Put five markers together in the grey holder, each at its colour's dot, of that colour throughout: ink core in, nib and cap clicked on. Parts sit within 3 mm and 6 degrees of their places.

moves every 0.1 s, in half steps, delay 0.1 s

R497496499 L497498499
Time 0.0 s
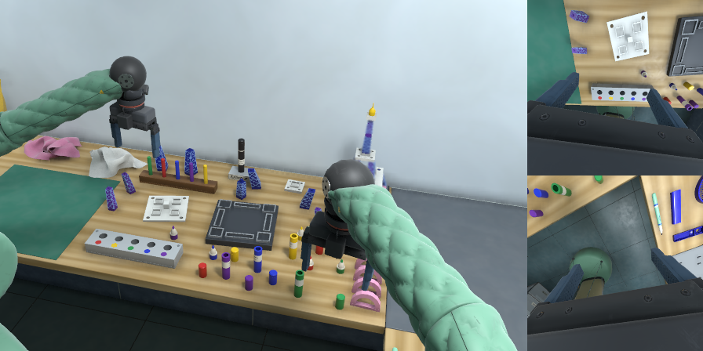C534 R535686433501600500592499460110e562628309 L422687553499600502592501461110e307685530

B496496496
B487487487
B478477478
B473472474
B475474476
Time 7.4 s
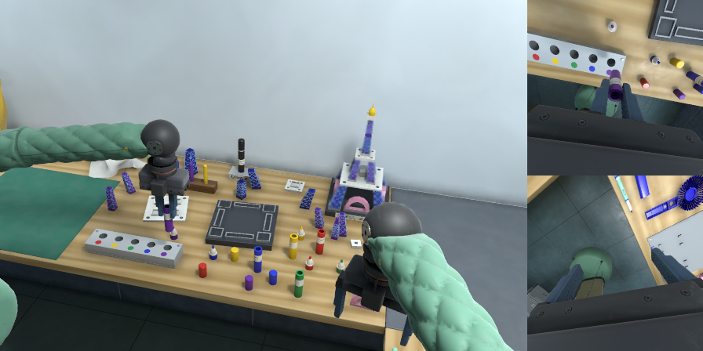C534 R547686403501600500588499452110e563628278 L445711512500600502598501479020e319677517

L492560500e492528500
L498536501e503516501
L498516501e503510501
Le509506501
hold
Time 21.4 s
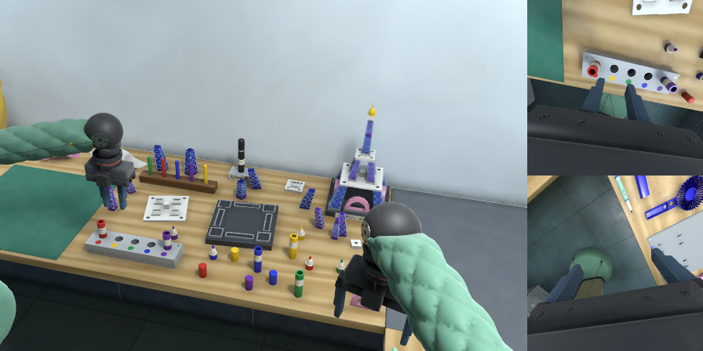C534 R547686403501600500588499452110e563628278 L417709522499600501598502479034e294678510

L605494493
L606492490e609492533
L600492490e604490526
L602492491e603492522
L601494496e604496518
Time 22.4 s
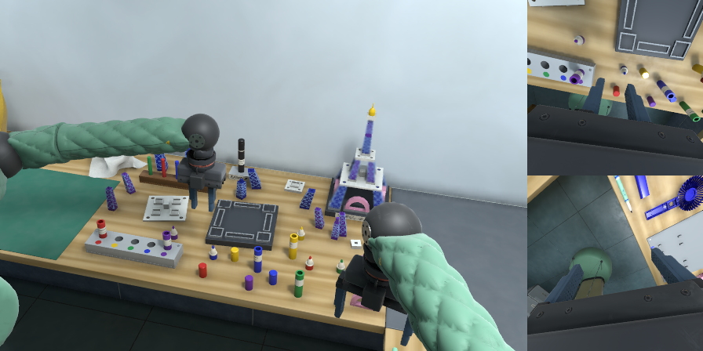C534 R547686403501600500588499452110e563627278 L474706518498600501598502479034e351672519

L603492493
L602492491
L600494492
L600494492
L599498494
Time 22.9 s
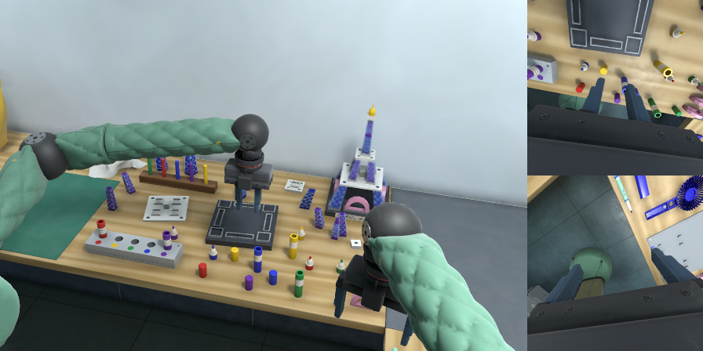C534 R547686403501600500588499452110e563627278 L505705516498600501598502479034e379671515

L594514494
L587534492
L565556494
L545572497
L520562502
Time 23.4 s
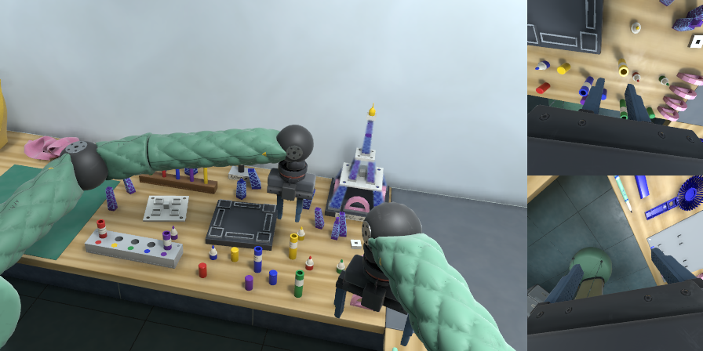C534 R547686403501600500588499452110e563627278 L526715514498600501598502479034e399676508

L503538503
L498516501
hold
L497496499
hold
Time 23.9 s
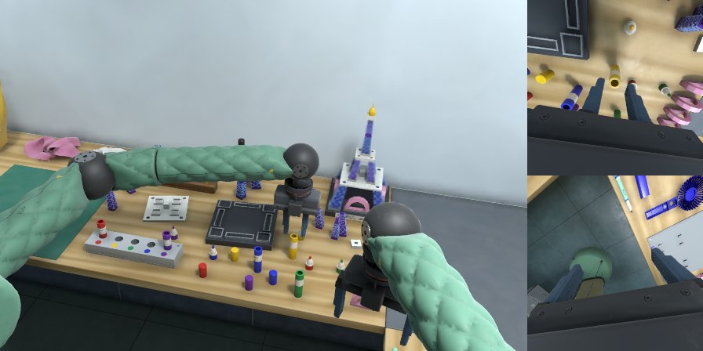C534 R547686403501600500588499452110e563627278 L528722514499600502598501479034e399678508

hold
hold
L496496499
L494496500
hold
hold
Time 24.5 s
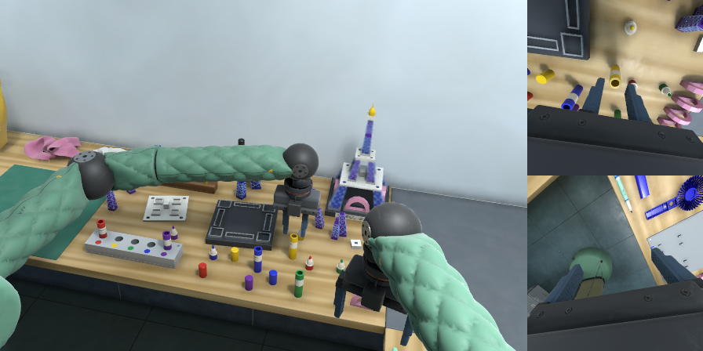C534 R547686403501600500588499452110e563627278 L527723515499600502598501479034e399678509

hold
L497510499
L499526498
L499538498
L497540497
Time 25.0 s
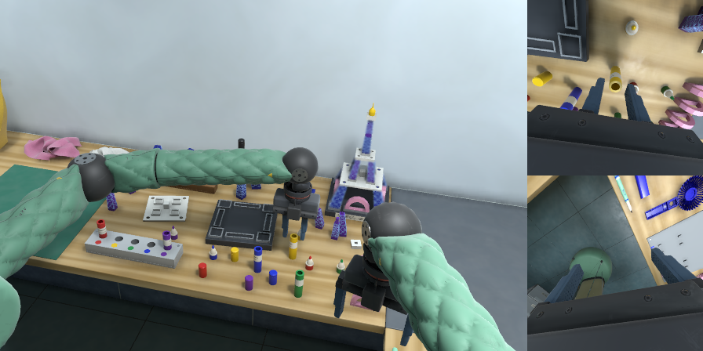C534 R547686403501600500588499452110e563627278 L527729515499600502598502479034e399681509

L497526497
L497508499
hold
L497496499499500498466
hold
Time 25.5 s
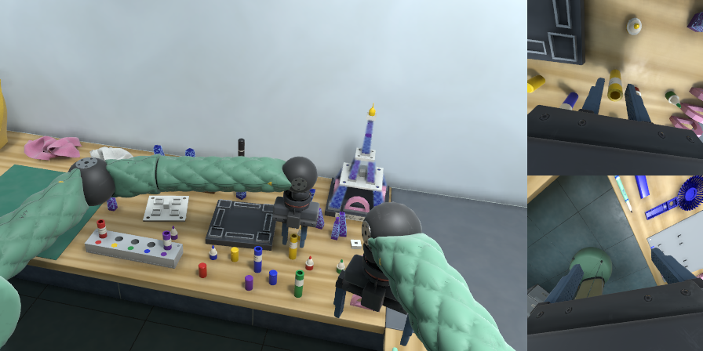C534 R547686403501600500588499452110e563627278 L527732514499600501598501479034e398683509

hold
hold
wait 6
L499486498
L499470498
L497444497
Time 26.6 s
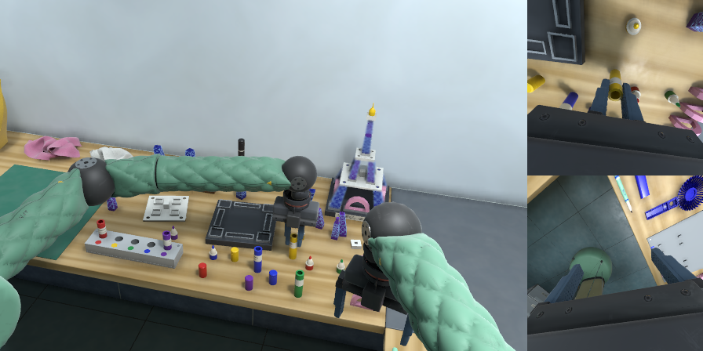C534 R547686403501600500588499452110e563627278 L528730514500600501598501479020e399682509

L495420497
L480406498
L460408500
L430424505e452466515
L410450507
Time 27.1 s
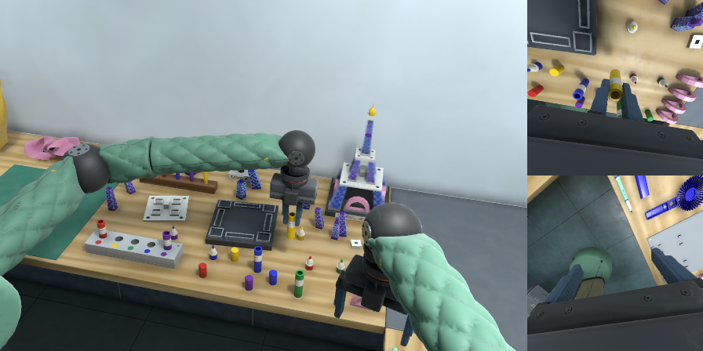C534 R547686403501600500588499452110e563627278 L522709514500600502598501479020e391671511

L397472507
L393484506
L389490505
L392490504
L392490502
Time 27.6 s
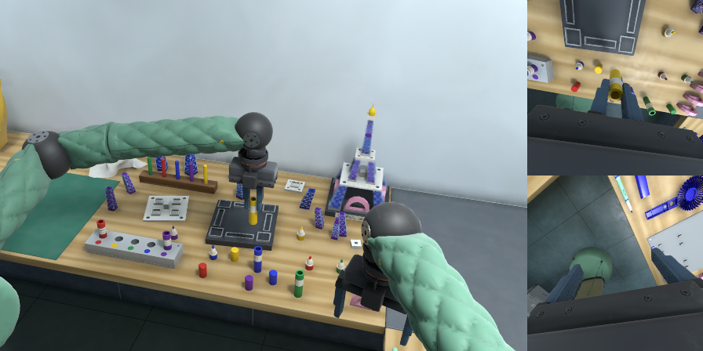C534 R547686403501600500588499452110e563627277 L495703516500600502598500479020e365670518

L392492502
L392494504
L392494504e408504501
L390494503
L394492503
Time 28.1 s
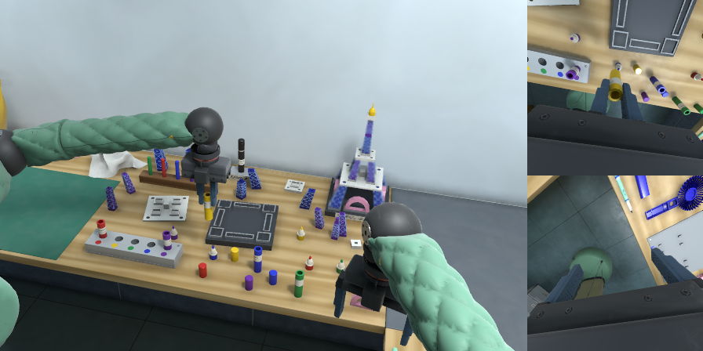C534 R547686403501600500588499452110e563628277 L466702518500600502598500480020e336671519

L394492503
L392492504
L392492504
L390494505e405504477
L390500505
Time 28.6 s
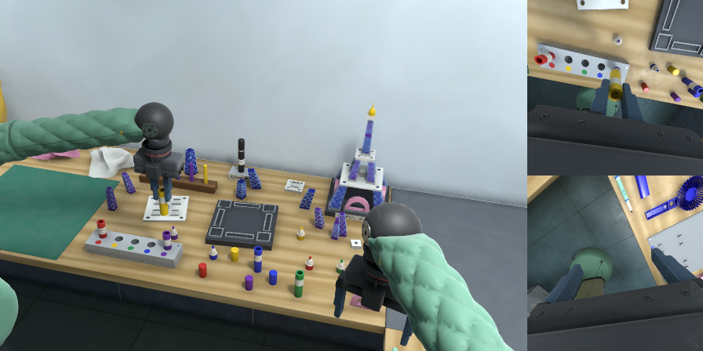C534 R547686403501600500588499452110e563628277 L434700519500600502598500479020e309673514

L393508506501500502500
L403532505
L418556505
L447574504
L474578504e474530489
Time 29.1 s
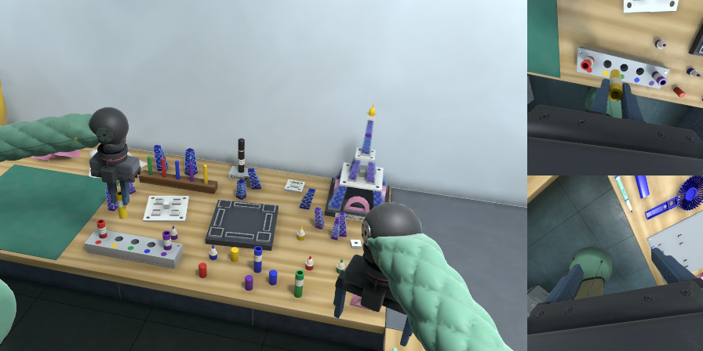C534 R547686403501600500588499452110e563628278 L413709521499600502598501479020e287680507

L492562500
L497536499
L499514496
hold
hold
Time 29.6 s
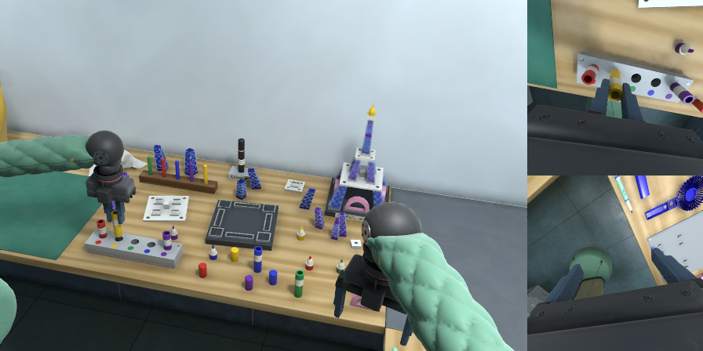C534 R547686403501600500588499452110e563628278 L411721521499600502598501479020e284683506

hold
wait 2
L499504496
L500510494
L500516494
L499516496
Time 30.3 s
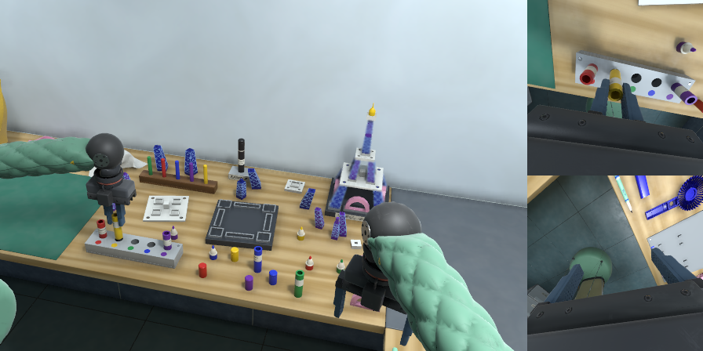C534 R547686403501600500588499452110e563628278 L411723520499600502598501479020e285684506

L497510499
hold
hold
hold
L499514498
L499530498
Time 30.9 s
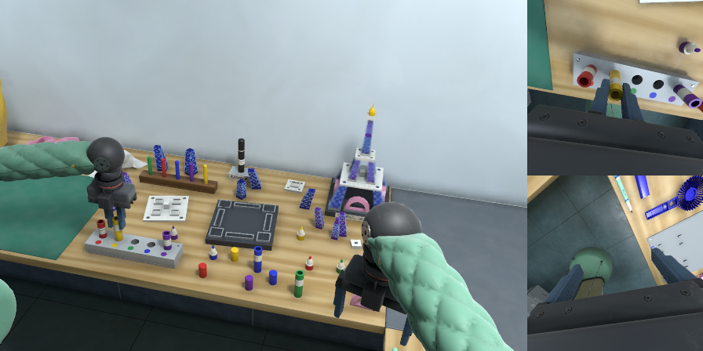C534 R547686403501600500588499452110e563628278 L411725520499600502598501479020e284685506

L499528498
L498512501500500500514
L497502499499500498511
hold
hold
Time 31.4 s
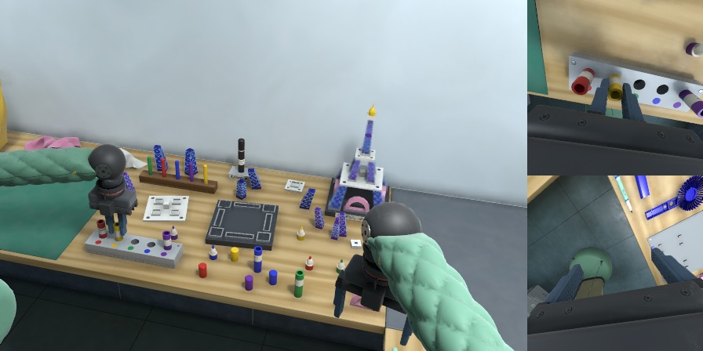C534 R547686403501600500588499452110e563628278 L411730520499600501598501479034e284687505

hold
hold
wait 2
L499484498500500500503
L499466498
L505436496
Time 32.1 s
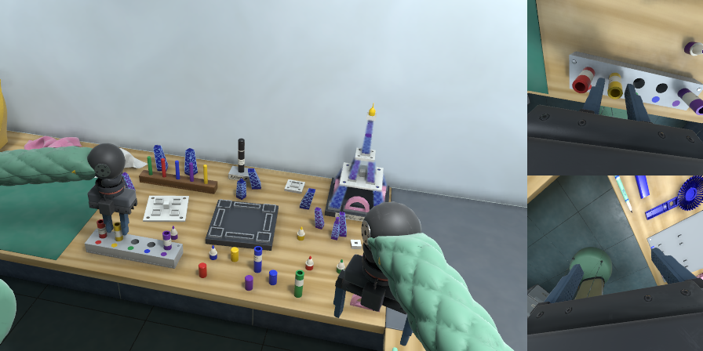C534 R547686403501600500588499452110e563628278 L411727520499600501598501479034e284686506

L519416492e534464515
L547418483
L575434472
L594456467
L599480467
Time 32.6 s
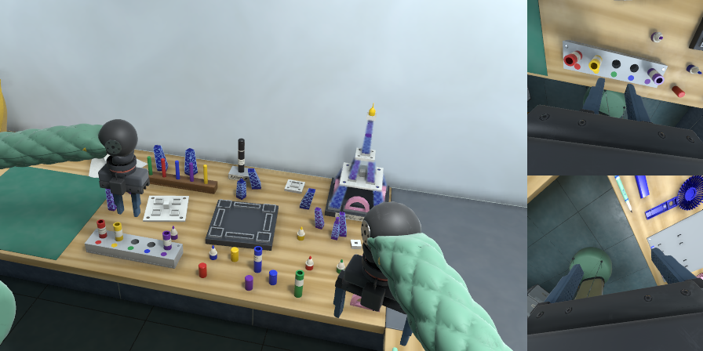C534 R547686403501600500588499452110e563628278 L426709515499600501598501479034e300678512

L603488466e611488533
L602490464e613488528
L602492464e610492523
L604494464e612492518
L606492463
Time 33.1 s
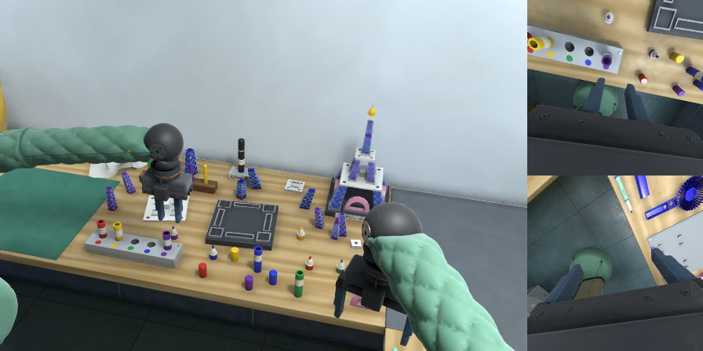C534 R547686403501600500588499452110e563628278 L455708505499600501598501479034e330674518

L603492462
L599494463
L598494465
L600494465
L601496467e609490487
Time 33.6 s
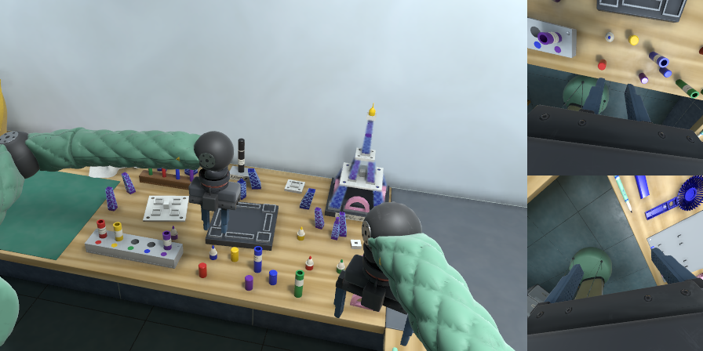C534 R547686403501600500588499452110e563627278 L483706495499600501598501479034e359672518

L603496466e612490482
L601494467
L603492466
L599492467
L596506466
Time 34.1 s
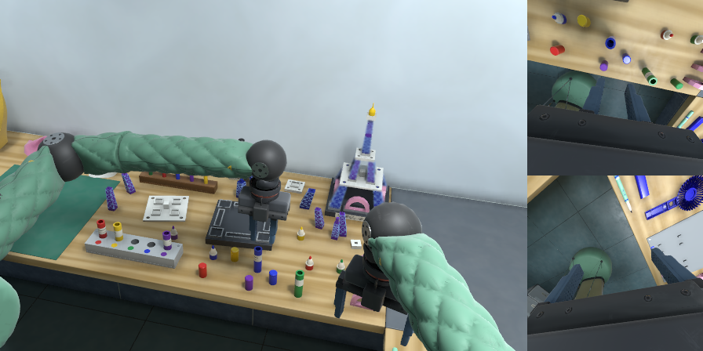C534 R547686403501600500588499452110e563627278 L512706486499600501598502479034e388669512

L592528465
L569554474
L547570483
L521560493
L506540498
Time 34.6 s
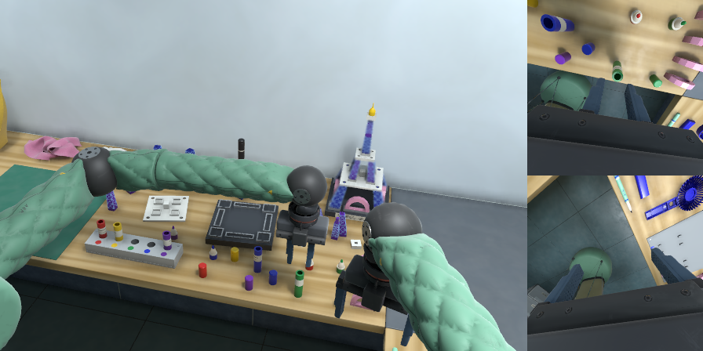C534 R547686403501600500588499452110e563627278 L529720480499600501598501479034e404676506

L497518499
hold
hold
hold
L499512503
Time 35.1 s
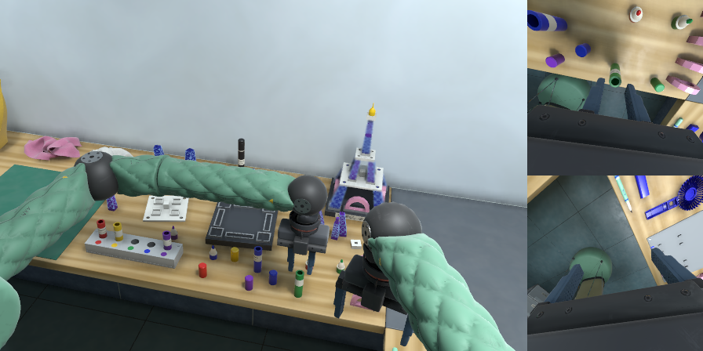C534 R547686403501600500588499452110e563627278 L529722480499600501598501479034e404677506

L497526505
L497540503
L496542501
L497528499
L497508499
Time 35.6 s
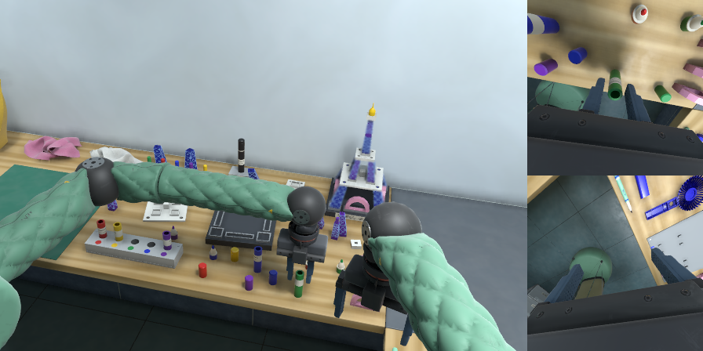C534 R547686403501600500588499452110e563627278 L529732481499600501598501479034e403682507

hold
L497494499502500499466
L497496499
hold
hold
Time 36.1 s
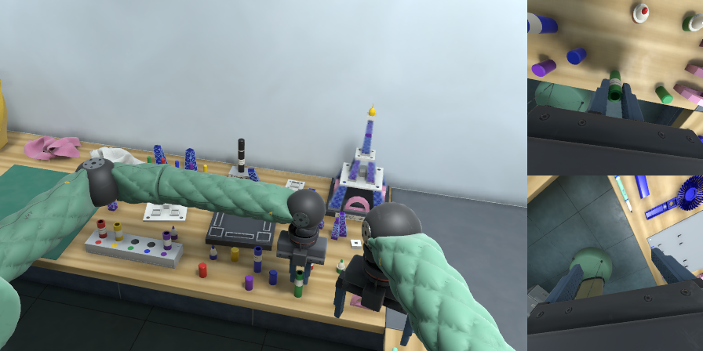C534 R547686403501600500588499452110e563627278 L529732481499600502598501479020e404682507

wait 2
L497486499
L497470499
L497444499
L494422500
L480410504
L463410509
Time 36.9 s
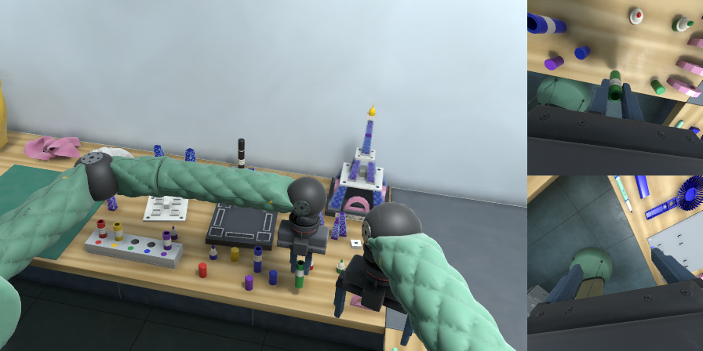C534 R547686403501600500588499452110e563627278 L528719481499600502598501479020e402674507

L440432516
L420452527
L407472531
L401484531
L401490531
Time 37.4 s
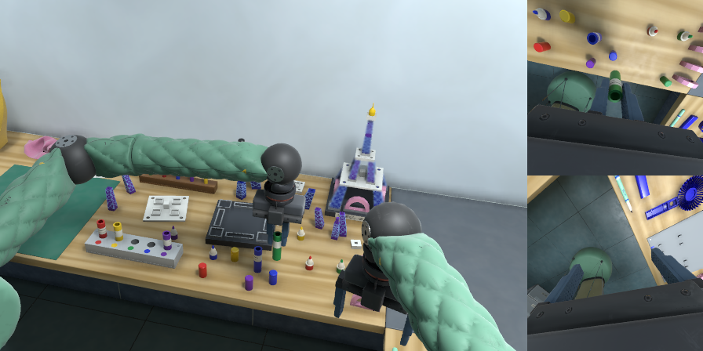C534 R547686403501600500588499452110e563627278 L510705487500600502598501479020e383669514

L401490531
L399490531e409502518
L397490534
L399490533
L401492533
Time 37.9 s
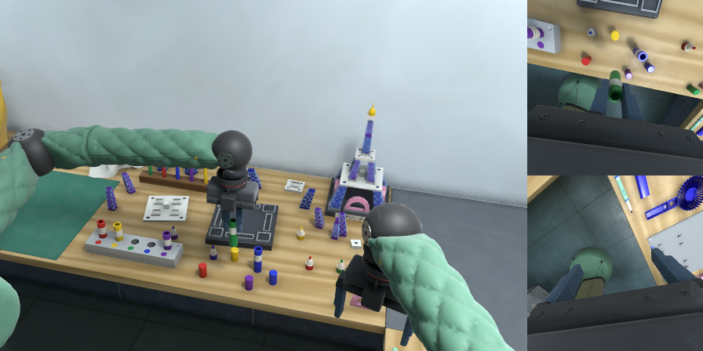C534 R547686403501600500588499452110e563627278 L481703497500600502598501479020e356670518

L401490533
L399488533
L397488532
L397490532e405504492
L397490534
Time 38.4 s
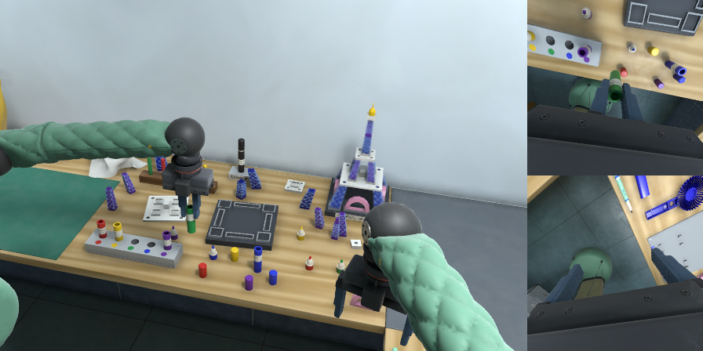C534 R547686403501600500588499452110e563628278 L457701506500600502598501479020e329672518

L399492533
L404498534
L408506535
L415530530e425520479
L429556522
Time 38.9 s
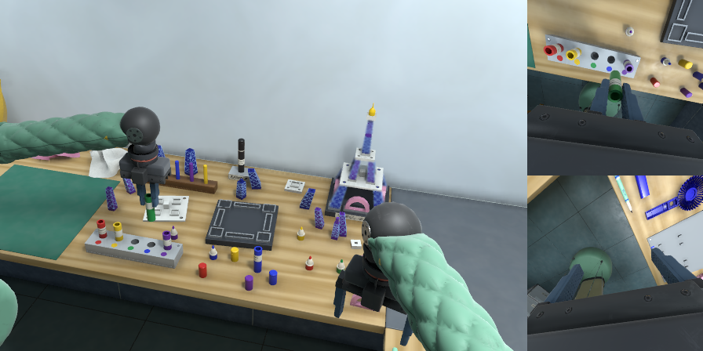C534 R547686403501600500588499452110e563628278 L429703516500600502598501479020e304675513

L452572513
L475576508
L490560503
L496538501
L497518499
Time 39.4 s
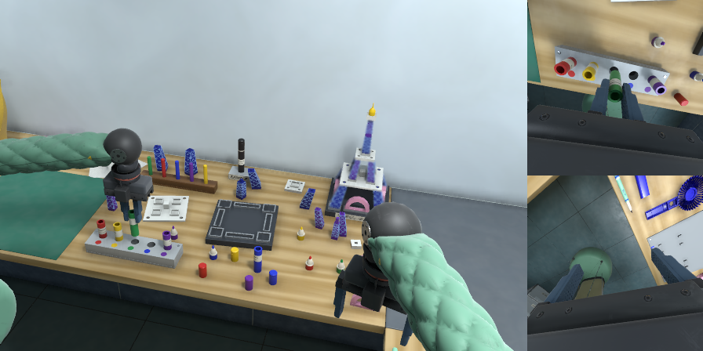C534 R547686403501600500588499452110e563628278 L423720519499600502598501479020e296683511

hold
hold
L497502497
L494510495
L495516497
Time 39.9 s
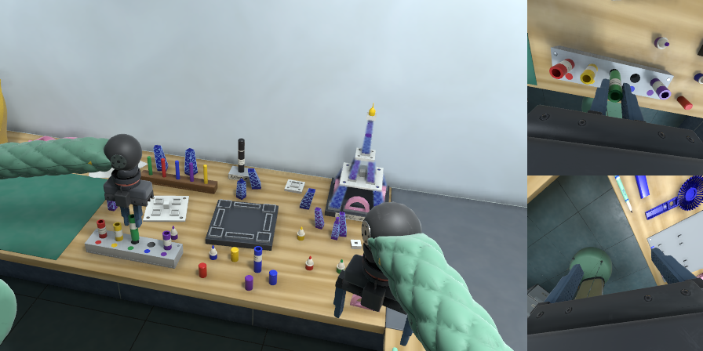C534 R547686403501600500588499452110e563628278 L422722518499600502598501479020e295684510

L497516499
L497508499
hold
hold
L497514499
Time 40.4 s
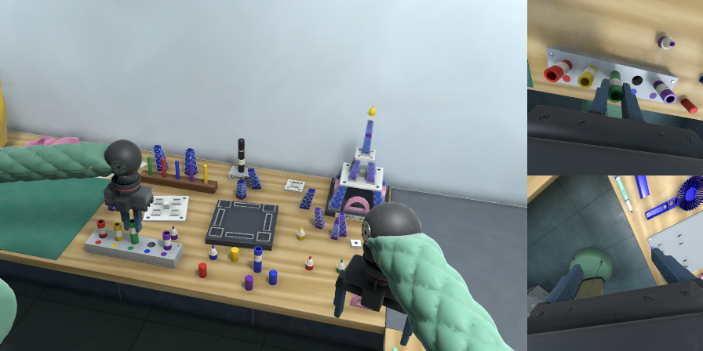C534 R547686403501600500588499452110e563628278 L422725518499600502598501479020e295685510

L496530499e503510501
L496526499
L497510499500500500515
L497504499500500500511
hold
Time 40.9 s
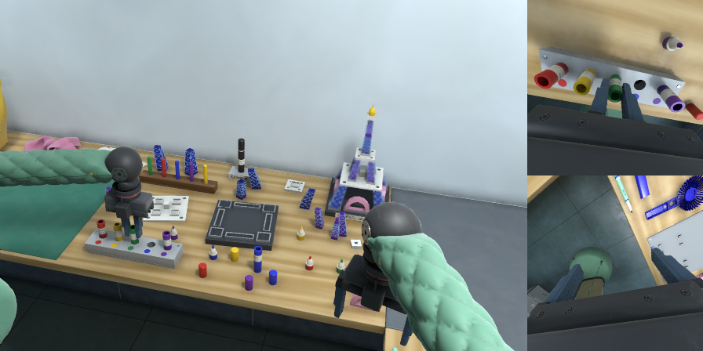C534 R547686403501600500588499452110e563628278 L422730518499600502598501479030e295687510

hold
hold
hold
L498482501500500500503
L500464500
L510438497
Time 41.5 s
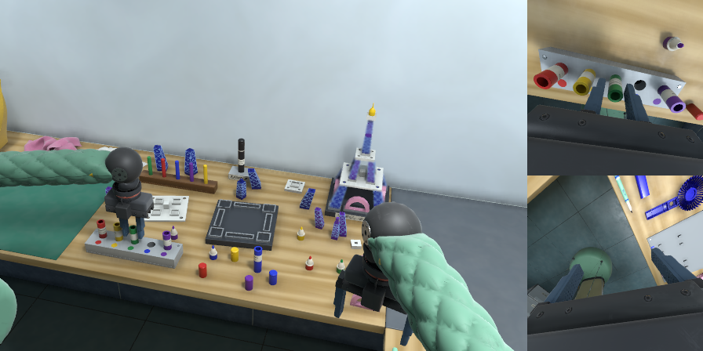C534 R547686403501600500588499452110e563628278 L422728518499600502598501479034e295685510

L525420492
L548420487
L573436486e584466526
L589462483
L597478481
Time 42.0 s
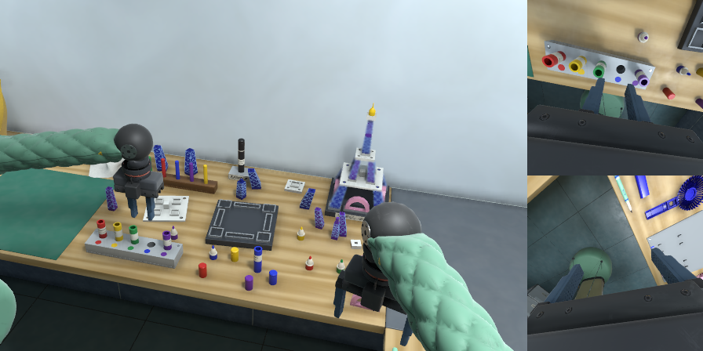C534 R547686403501600500588499452110e563628278 L435711516499600502598501479034e312677515

L596486479
L598486480
L602486479e611490514
L602488477e609486508
L602486477
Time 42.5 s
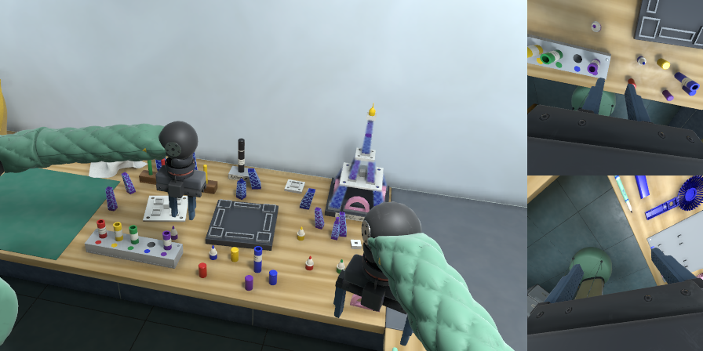C534 R547686403501600500588499452110e563627278 L462707510499600502598502479034e339673519

L602488477
L598486478
L598492478
L594508479
L585528482
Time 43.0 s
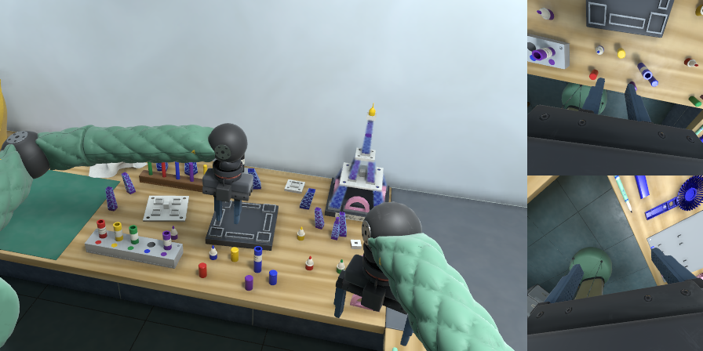C534 R547686403501600500588499452110e563627278 L490706504498600502598502479034e367672517

L565554486
L541570491
L520564496
L504540499
L497518499
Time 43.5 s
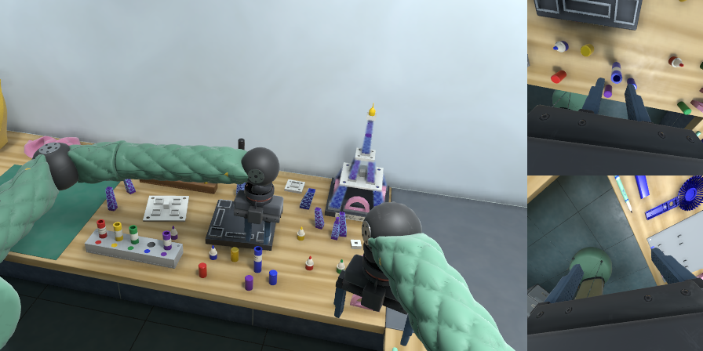C534 R547686404501600500588499452110e563627278 L504721501499600502598502479034e377679516

hold
hold
hold
hold
hold
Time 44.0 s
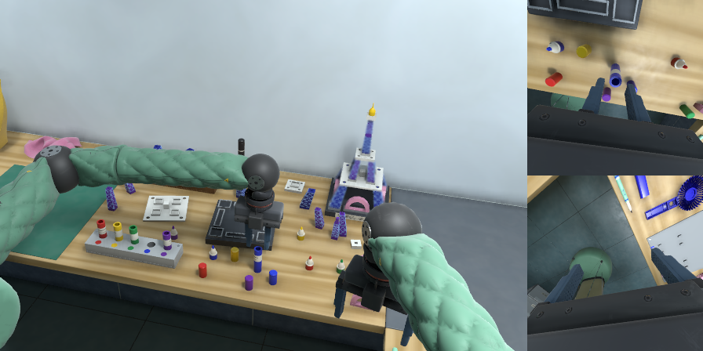C534 R547686403501600500588499452110e563627278 L504722501499600502598501479034e377680516

L496496501
hold
hold
hold
L496512499
L496528501
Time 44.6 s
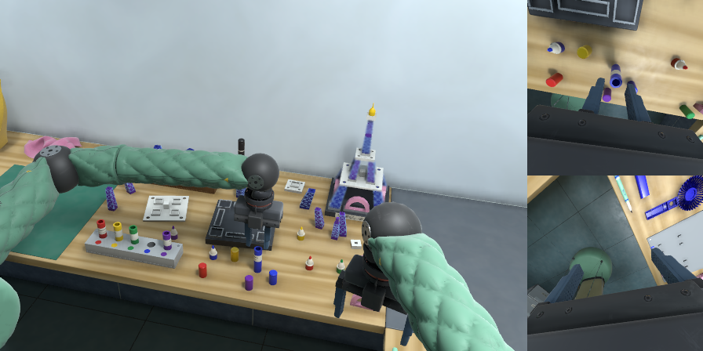C534 R547686403501600500588499452110e563627278 L503724501499600502598501479034e377680516

L498542501
L499544498
L499528496
hold
L497496499
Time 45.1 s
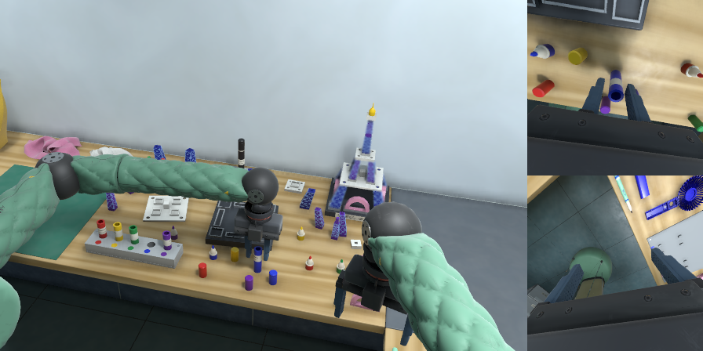C534 R547686403501600500588499452110e563627278 L504732501499600502598501479034e377685516

L497496499499500498466e508502500
Le508498498
hold
L496500499
hold
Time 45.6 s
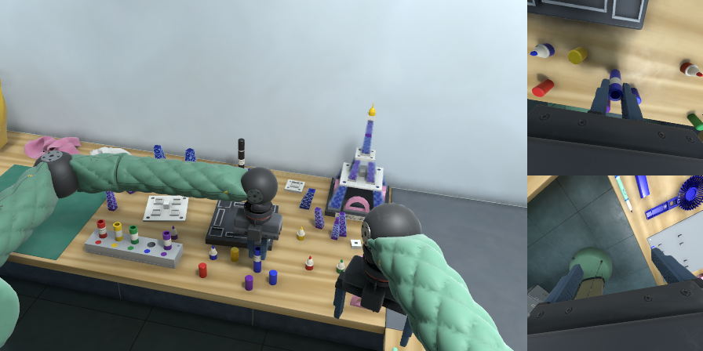C534 R547686403501600500588499452110e563627278 L504731501500600502598501479020e376684516

hold
hold
L498488501
L498474501
L497448499
L494424500
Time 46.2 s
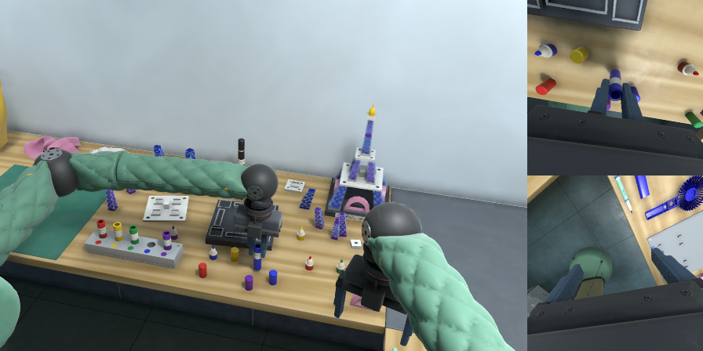C534 R547686403501600500588499452110e563627278 L504727502500600502598501479020e376681516

L480408502
L458406507
L433424512
L409450516
L398474517
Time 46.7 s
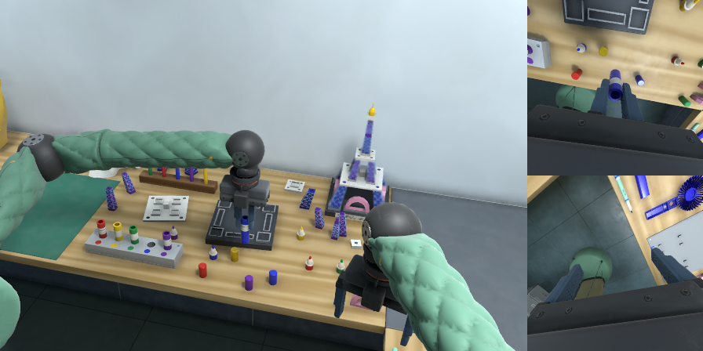C534 R547686403501600500588499452110e563627278 L490706504500600502598500479020e364672518

L397484517
L393484519499500503500
L393482519
L391482519e403498497
L395484518
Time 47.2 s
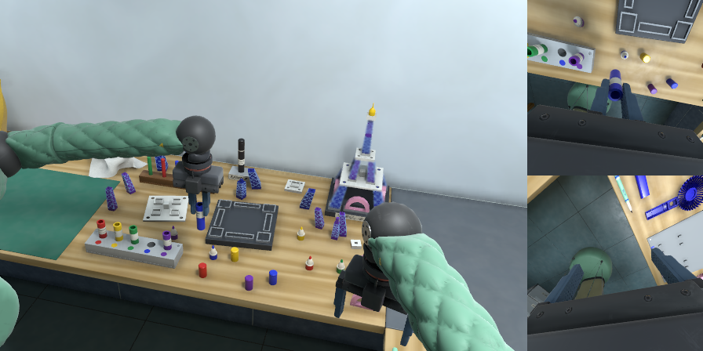C534 R547686403501600500588499452110e563628277 L459702510500600502598501479020e336672519

L393488519
L393500519
L403528518
L421556514
L450574509e451538490
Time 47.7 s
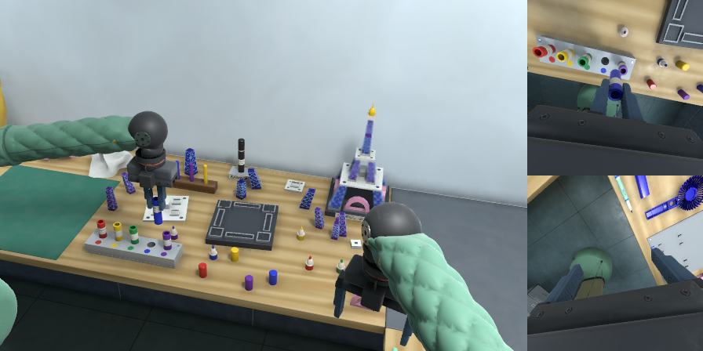C534 R547686403501600500588499452110e563628277 L436707515499600501598501479020e311677515

L475576506e475534495
L492558502e496524499
L496536501e498520501
L497516499
hold
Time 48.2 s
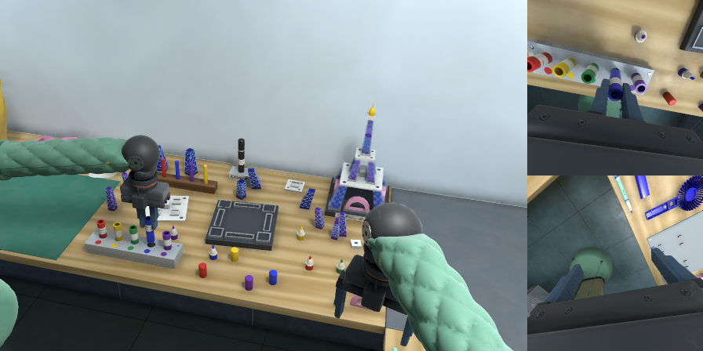C534 R547686403501600500588499452110e563628278 L433721516499600501598501479020e306683514

hold
hold
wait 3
L499498498
hold
hold
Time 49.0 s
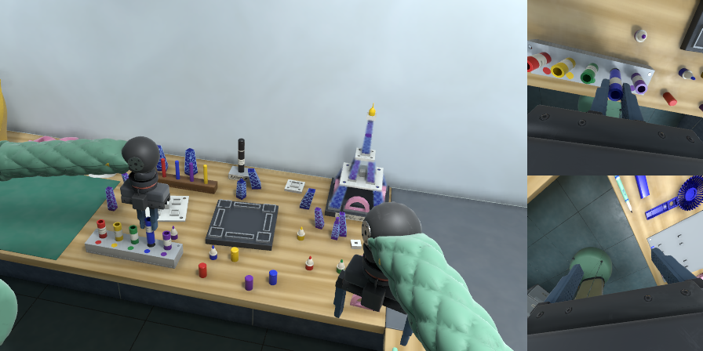C534 R547686403501600500588499452110e563628278 L434721515499600501598501479020e306683514

hold
L495502497
L495508497
L497514499
L497516499
L497510499
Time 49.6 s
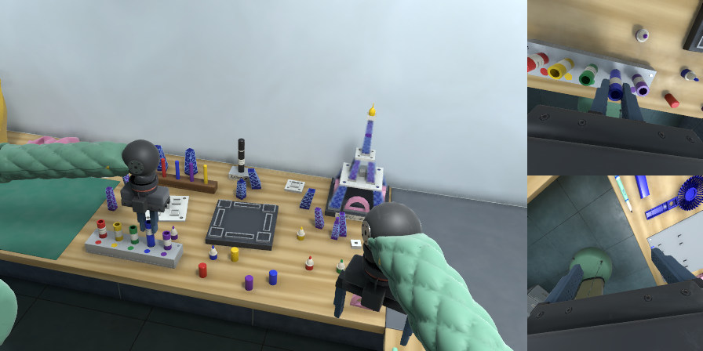C534 R547686403501600500588499452110e563628278 L433724515499600501598501479020e306684514

hold
hold
L497514499
L496528501
L496526501
